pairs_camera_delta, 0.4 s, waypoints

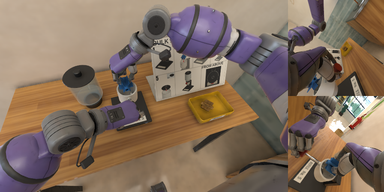R -69 -54 468, -3 49 87, -96 23 -16, 5, tips 15 33 124, 16 61 125, 7 45 62, -10 42 56. L -34 72 447, 18 14 97, -90 41 11, 14, tips 17 -27 124, 17 -67 126, 6 -45 63, -10 -43 55. Base. Head -22 55. Camera 1374, 0 -58 -82

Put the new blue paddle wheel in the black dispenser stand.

R: position x=+2 y=+2 z=+6 grip=-5 thumb thumb_x=+1 thumb_y=+9 thumb_z=-2 index index_x=+2 index_y=-11 index_z=-3 middle middle_x=+0 middle_y=+0 middle_z=+0 ring ring_x=+0 ring_y=+0 ring_z=+0 | L: position x=+0 y=+0 z=+0 rotation rx=+0.0 ry=+0.0 rz=-0.1 grip=-14 thumb thumb_x=+4 thumb_y=-33 thumb_z=-14 index index_x=+4 index_y=+34 index_z=-15 middle middle_x=+0 middle_y=+0 middle_z=+0 ring ring_x=+0 ring_y=+0 ring_z=+0 | base forward=+0 left=+0 turn_left=+0.0
